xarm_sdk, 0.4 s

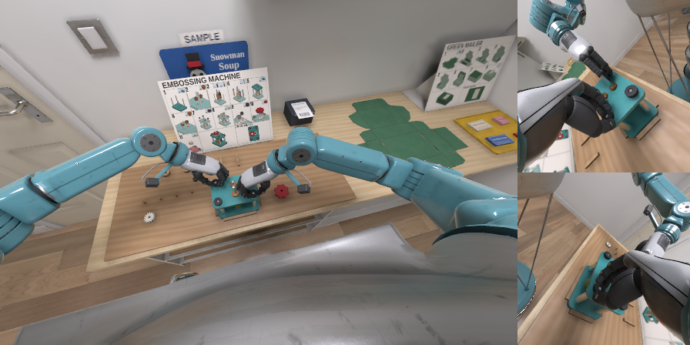R 344 -60 132, 1 4 -100, 15 99 5, 17, tips 15 31 124, 24 63 125, 6 64 125. L 411 56 132, -1 -4 -100, 15 99 -5, 17, tips 16 -32 124, 24 -63 125, 5 -64 124. Base. Camera 112 -17 623, 52 -13 -85, -24 -97 0
right.set_servo_cartesian([343.6, -59.7, 132.2, 177.4, 0.2, 171.3])
right.set_gripper_position(150)
right.move_thumb(14.6, 31.4, 123.9)
right.move_index(23.9, 63.2, 124.9)
right.move_middle(6.3, 63.5, 124.6)
left.set_servo_cartesian([411.4, 55.9, 131.7, -177.4, -0.1, 171.6])
left.set_gripper_position(147)
left.move_thumb(16.1, -31.6, 123.6)
left.move_index(24.0, -62.6, 124.6)
left.move_middle(5.5, -63.7, 124.1)
base.move(0.0, 0.0, 0.0)

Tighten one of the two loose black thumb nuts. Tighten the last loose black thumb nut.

right.set_servo_cartesian([343.3, -59.2, 132.4, 177.1, -0.1, 120.2])
right.set_gripper_position(19)
right.move_thumb(17.2, 43.7, 120.5)
right.move_index(22.8, 57.2, 122.9)
right.move_middle(6.4, 58.1, 122.8)
left.set_servo_cartesian([411.4, 53.4, 132.1, -177.1, 0.2, 119.8])
left.set_gripper_position(15)
left.move_thumb(15.1, -47.9, 118.2)
left.move_index(22.0, -55.5, 122.6)
left.move_middle(5.7, -56.6, 121.6)
base.move(0.0, -0.1, 0.0)
